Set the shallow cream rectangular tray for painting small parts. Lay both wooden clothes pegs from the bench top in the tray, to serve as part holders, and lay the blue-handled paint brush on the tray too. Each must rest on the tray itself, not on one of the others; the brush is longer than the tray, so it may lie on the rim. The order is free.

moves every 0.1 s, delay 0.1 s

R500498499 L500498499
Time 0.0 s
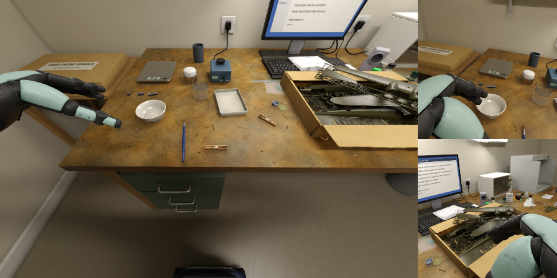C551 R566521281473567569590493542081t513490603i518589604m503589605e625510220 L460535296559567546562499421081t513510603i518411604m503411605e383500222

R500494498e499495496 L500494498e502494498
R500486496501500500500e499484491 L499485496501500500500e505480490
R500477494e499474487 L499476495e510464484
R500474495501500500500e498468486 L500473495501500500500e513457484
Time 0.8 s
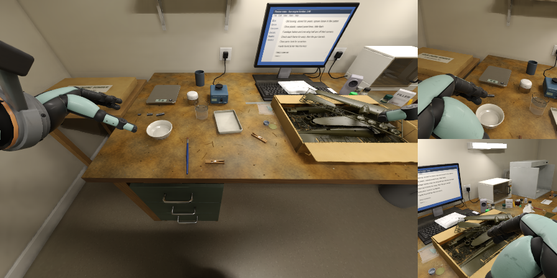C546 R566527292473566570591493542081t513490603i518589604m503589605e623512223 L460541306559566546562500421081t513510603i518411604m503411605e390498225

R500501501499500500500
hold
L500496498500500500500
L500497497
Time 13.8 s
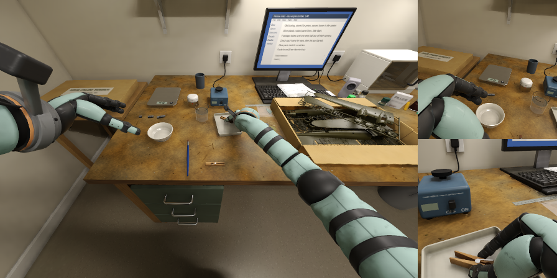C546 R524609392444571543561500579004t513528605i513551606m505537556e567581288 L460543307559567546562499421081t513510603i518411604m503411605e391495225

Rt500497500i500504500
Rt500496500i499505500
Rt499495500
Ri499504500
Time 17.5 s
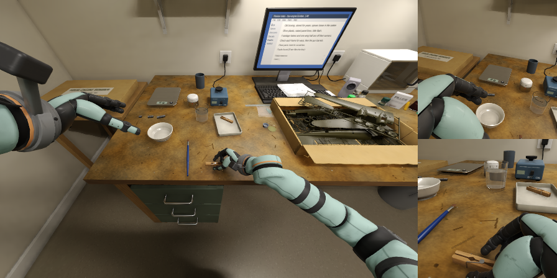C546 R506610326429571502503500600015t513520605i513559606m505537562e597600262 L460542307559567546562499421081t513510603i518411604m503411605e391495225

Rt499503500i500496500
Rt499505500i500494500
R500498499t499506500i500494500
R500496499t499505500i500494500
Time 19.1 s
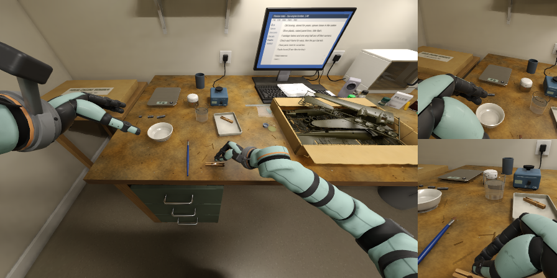C546 R508601326430571502503500600000t512533605i514541605m505536560e598596265 L460542307559567546562499421081t513510603i518411604m503411605e391495225

R512498499t500488500i498518501m500500503
R513498499499500501500t500488500i498518501
R513498499t500492500i499512499
R512498499i500504499
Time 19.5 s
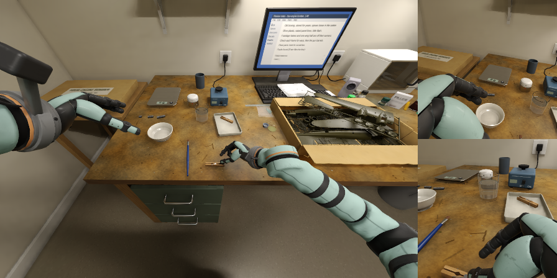C546 R513601326429570502503500600011t512522605i513556606m505536562e602595263 L460542307559567546562499421081t513510603i518411604m503411605e391495225

R512498499500501500500
R511498499
R506498499
R502498499
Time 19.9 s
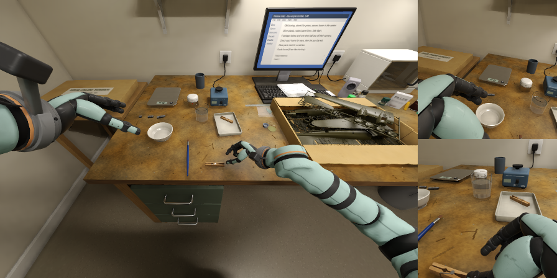C546 R518600326429570502504500600014t513520605i513558606m505536563e606593261 L460542307559567545562499421081t513510603i518411604m503411605e391495225

hold
hold
R491505499
R482511499
R479513498
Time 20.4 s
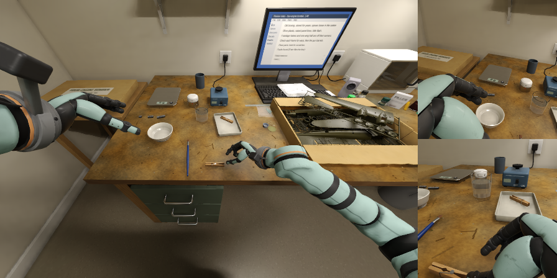C546 R517602326429570502504500600014t513520605i513558606m505536563e605594261 L460542307559567546562499421081t513510603i518411604m503411605e391495225

R481512498501499499500
R485510498
R490508499
R494507499
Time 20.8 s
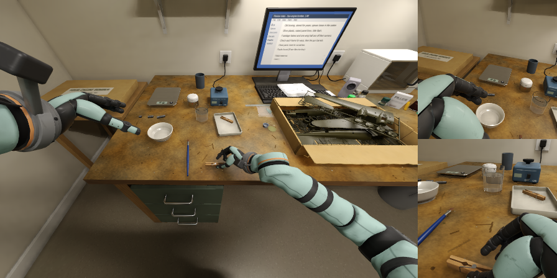C546 R509607326430571502503500600014t513520605i513558606m505536563e599599262 L460542307559567546562499421081t513510603i518411604m503411605e392495225

R496506499
hold
hold
Rt500503500i500497500
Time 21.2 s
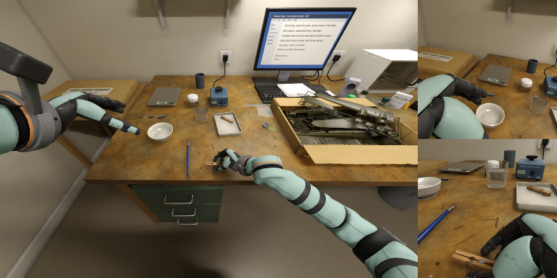C546 R506610326429571502503500600014t513520605i513558606m505536563e597601262 L460542307559567546562499421081t513510603i518411604m503411605e391495225

Rt500506500i500494500
Rt499506500
Rt499505500i500494500
Rt499505500i500494500
R500496499t499505500i500494500
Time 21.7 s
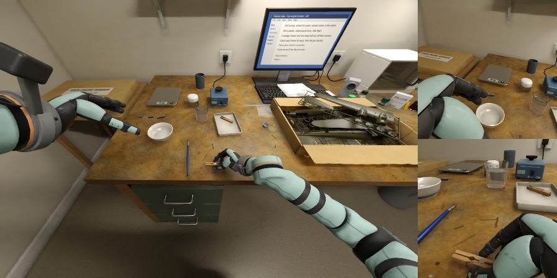C546 R507610326429571502503500600006t514526605i513552606m505536563e597601262 L460542307559567546562499421081t513510603i518411604m503411605e391495225

R500493500t499506500i501493500
R501489500t500503499i501495499
R501485499t501507497i501491496m500500498e503491507
R502480498m500500497
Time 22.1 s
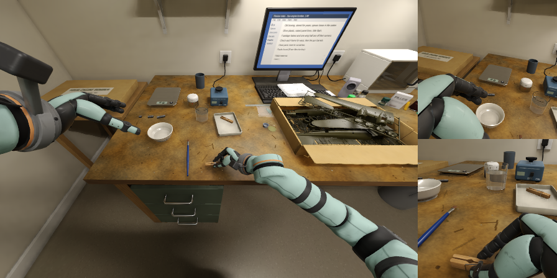C546 R507608326430571502503500600002t512528605i513549607m505536563e597600262 L460542307559567545562499421081t513510603i518411604m503411605e391495225

R503479499t501509497i501494497
R502486499t501508498m500500497
hold
hold
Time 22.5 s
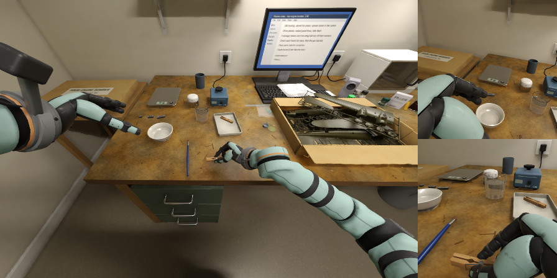C546 R507601326430571502503500600002t513528605i513548606m505536559e598596265 L460543307559567546562499421081t513510603i518411604m503411605e391495225

R500498499m500500497
R501497501
R505494513500501500500
R509490526500502500500t502507498m500501498
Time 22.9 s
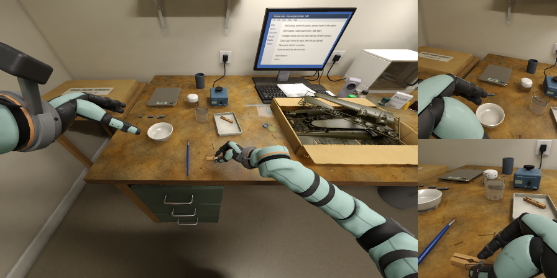C546 R508601327429571502503500600002t513528605i513548606m505537556e598596266 L460542307559567546562499421081t513510603i518411604m503411605e391495225

R513489536500503500500
R515489542500503500500
R516491545500503500500
R516494545501503500500
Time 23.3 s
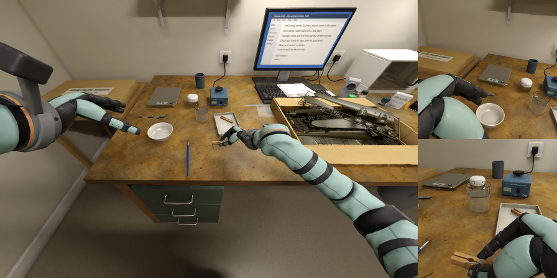C546 R514597344430571504507500600003t514528605i513548606m505538555e597590271 L460543307559567546562499421081t513510603i518411604m503411605e391495225

R516498545501504500500
R515503545500504500500
R514509541500504500500
R513515535501503500500
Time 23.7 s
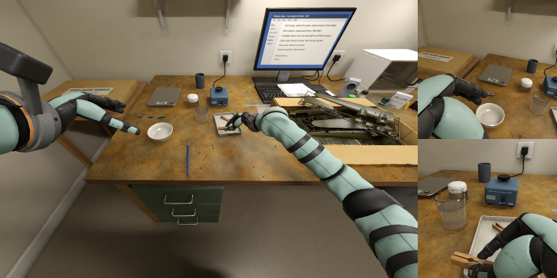C546 R520597364430571507511501599003t514528605i513548606m505538554e592584278 L460542307559567546562499421081t513510603i518411604m503411605e391495225

R509518524
R506518514501502500500
R503516507
R501512503
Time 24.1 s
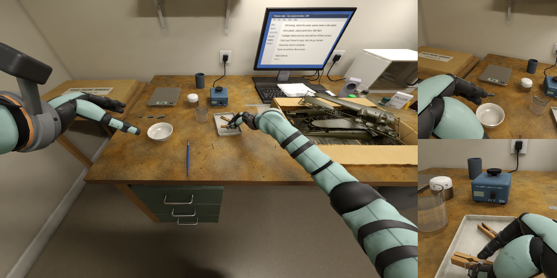C546 R524606374430570509513500599003t514528605i513548606m505538554e586584281 L460542307559567546562499421081t513510603i518411604m503411605e391495225

R500508500
R500504499
hold
hold
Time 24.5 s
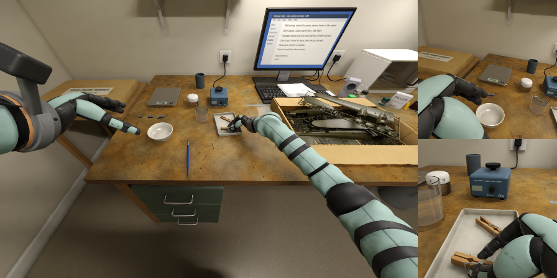C546 R524609375430570510514500599003t514528605i513548606m505538554e585586281 L460542307559567546562499421081t513510603i518411604m503411605e391495225

hold
Rt500504499i501497499
Rt499500500i500499500
Rt500499500i500501500
Rt500498500i499501500
Rt501498500i500502500
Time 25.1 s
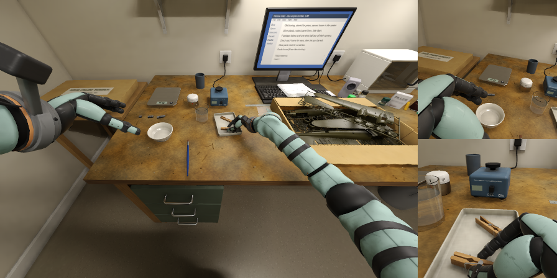C546 R524609375430570510514500599004t514527605i513549606m505538554e585586281 L460542307559567546562499421081t513510603i518411604m503411605e391495225

Rt501497500i500503500
Rt500497500
Rt499500500i499503500m500500502
Rm500499506
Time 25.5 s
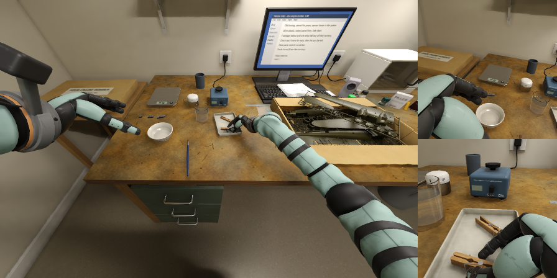C546 R524609375430571510514500599008t514524605i513552606m505538554e585586281 L460542307559567546562499421081t513510603i518411604m503411605e391495225

Rm500499505
R501496499t499498500i500503500m500501503
R501493499m500500502
R502486499m500500502
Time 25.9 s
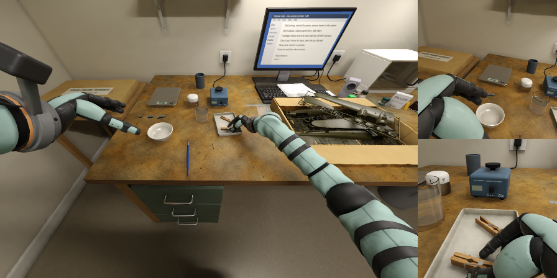C546 R524609375430571510514500599009t513524605i513554606m505537560e585586281 L460542307559567546562499421081t513510603i518411604m503411605e391495225

R504478499m500499502
R506472498
R508468497m500500501
R507473497
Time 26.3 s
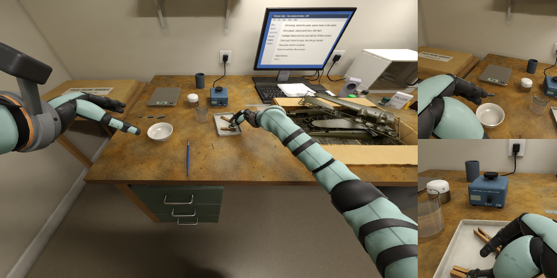C546 R526601375430571510514500599011t513522605i513556606m505536562e587582282 L460542307559567546562499421081t513510603i518411604m503411605e391495225

R503486498
R501495499
hold
hold
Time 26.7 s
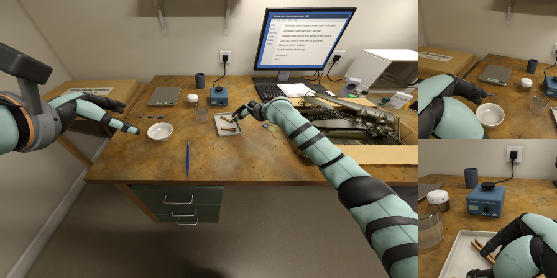C546 R528594375430571510514500599012t513522605i513556606m505537562e589579282 L460543307559567546562499421081t513510603i518411604m503411605e391495225

Rt500499500i500502500
Rt500492501i500510501
Rt500481501i500521501
Rt500473499i500527498
Rt500475497i500522496
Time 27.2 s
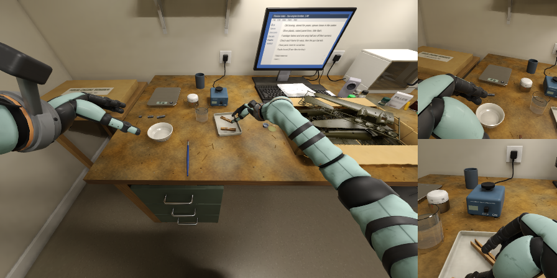C546 R528594375430571510514500599024t513515606i513567607m505537562e589579282 L460542307559567546562499421081t513510603i518411604m503411605e391495225

Ri500513497
hold
hold
hold
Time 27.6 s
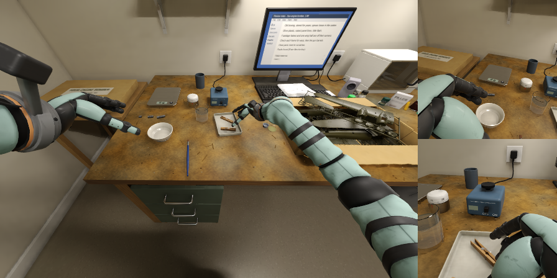C546 R528594375430571510514500599060t513491603i512589604m505537562e589579282 L460542307559567546562499421081t513510603i518411604m503411605e391495225

hold
R491488493502493498500t500506502i500498501
R482478487505486495500t500510499i500493502
R480476486506484494500t500514493i500489496
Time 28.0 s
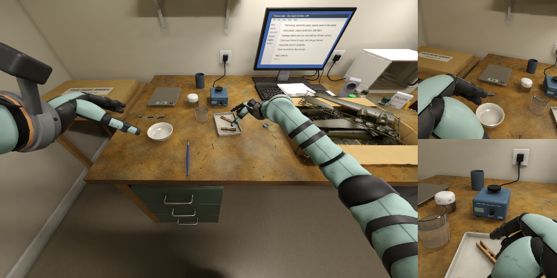C546 R525591373431572506507498600057t512492604i512588604m505537562e589579283 L460542307559567545562499421081t513510603i518411604m503411605e391495225

R481477486505484495500t500513488i500488493
R482479486505483495500t500510488i500488486
R482482486505483495500t501511493i501490490
R481483486505483495500t501511496i501490494
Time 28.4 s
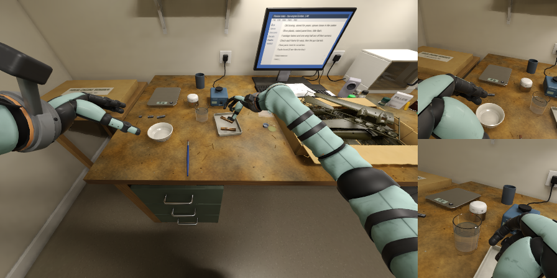C546 R517582367437578496481490598032t513509593i513571595m505537562e587574285 L460542307559567546562499421081t513510603i518411604m503411605e391495225

R481483486505483494500t501509499i501490499
R482484486505484494500t500503499i500495499
R481486486505484495500i500495500
R480489486505483495500i500496500
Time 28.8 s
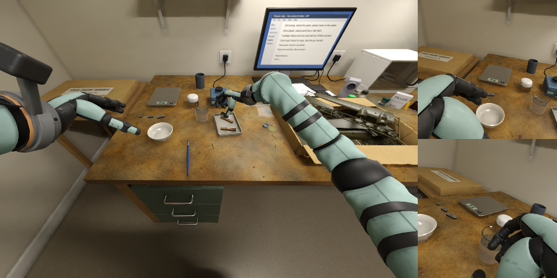C546 R508576360446584488456485589018t514518591i514561591m505537562e583570288 L460542307559567546562499421081t513510603i518411604m503411605e391495225

R481490486505483495500t500501500
R480492485505483495500t501503500i500498500
R480495485505484494500t501504500
R480498484506484494500i501496498m500500499
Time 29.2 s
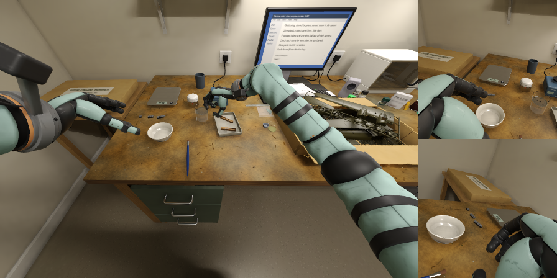C546 R500573354458589482434483573015t514519590i514557592m505537562e576566291 L460542307559567546562499421081t513510603i518411604m503411605e391495225

R480500484506483495500t500501500i500499500m499500500
R481504485505483495500t500502499i500497499
R481508486505484495500t500501500i500502501m500500501
R483511486505484495500
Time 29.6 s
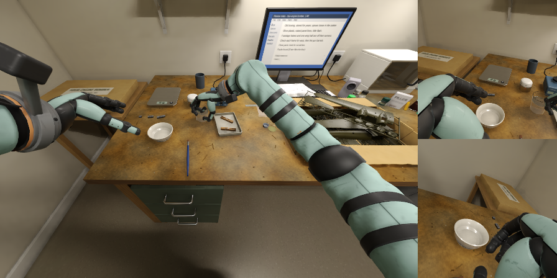C546 R491575348470593481416484552011t514522590i515555591m505537562e569565293 L460542307559567546562499421081t513510603i518411604m503411605e392495225

R485514487505484494500
R486517488505484494500
R487519489505483494500
R489522490506483495500
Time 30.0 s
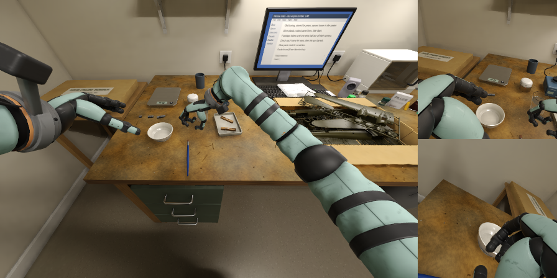C546 R484583343483597482405489528012t514523590i515557592m505537563e561565294 L460543307559567546562499421081t513510603i518411604m503411605e392495225

R490524490506484495500
R492526491505484494500
R493527492505484494500
R494528493505487496500
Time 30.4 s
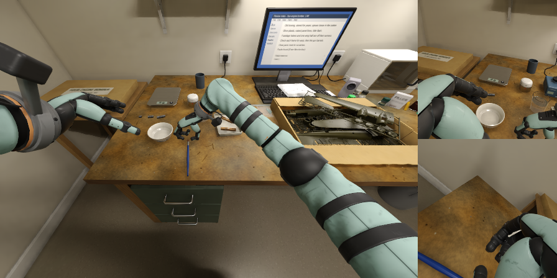C546 R480595340496599487400496502012t514523590i515557592m505537563e553567293 L460542307559567546562499421081t513510603i518411604m503411605e392495225

R496526494504491497500
R498515496502495498500
hold
hold
